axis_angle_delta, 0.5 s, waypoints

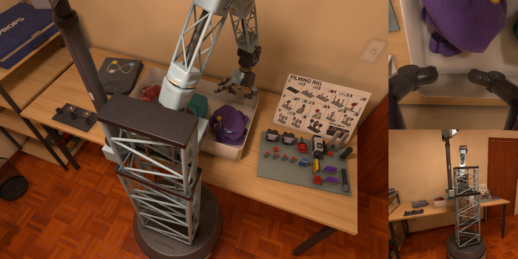R 488 -191 218, 0 1 -100, 2 100 1, 40, tips 0 -33 158, 30 125 157, 0 30 160, -30 125 157. Base. Camera -507 -310 1181, 57 22 -79, 36 -93 0

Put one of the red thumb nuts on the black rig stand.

position: -6.2 -18.6 -0.9; rotation: -0.06 -0.03 1.00 7.8; thumb: 0.0 0.0 0.0; index: 0.0 0.0 0.0; middle: 0.0 0.0 0.0
base: 0.0 0.0 0.0
